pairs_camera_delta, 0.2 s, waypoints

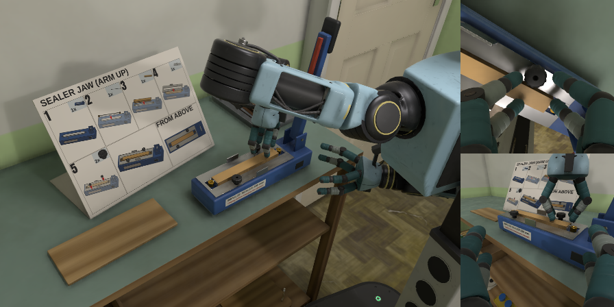R 233 37 1048, -98 -13 13, 19 -60 78, 112, tips 19 -66 131, 19 66 131, -19 66 131, -19 -66 131. L 88 -20 1121, -4 79 62, 36 -56 75, 32, tips 19 25 131, 19 -24 131, -19 -24 131, -19 24 131. Base. Camera 757, 4 -79 -62

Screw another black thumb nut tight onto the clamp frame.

R: position x=+0 y=+0 z=+0 thumb thumb_x=+0 thumb_y=+0 thumb_z=+0 index index_x=+0 index_y=+0 index_z=+0 middle middle_x=+0 middle_y=+0 middle_z=+0 ring ring_x=+0 ring_y=+0 ring_z=+0 | L: position x=+0 y=-6 z=+7 rotation rx=+1.0 ry=-21.2 rz=-16.7 grip=+1 thumb thumb_x=+0 thumb_y=+0 thumb_z=+0 index index_x=+0 index_y=+0 index_z=+0 middle middle_x=+0 middle_y=+0 middle_z=+0 ring ring_x=+0 ring_y=+0 ring_z=+0 | base forward=+0 left=+0 turn_left=+0.0
